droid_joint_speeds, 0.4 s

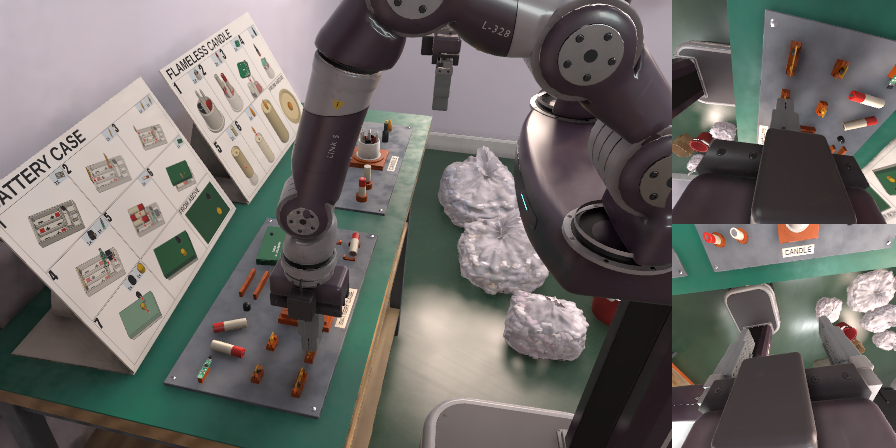R joints 29 -2 22 130 0 30 -29, 276 -308 999, 0 0 -100, 0 -100 0, 94. L joints 6 42 17 106 0 15 81, 424 224 837, 0 0 -100, 100 -7 0, 0. Torso joints 722. Camera 295 755 1418, 14 -80 -58, -98 -18 0

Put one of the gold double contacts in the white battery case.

[0.00, 0.00, 0.00, 0.00, 0.00, 0.00, -0.01, 0.00, -0.08, -0.15, -0.05, 0.06, 0.00, 0.14, -0.31, 1.00, 0.000]
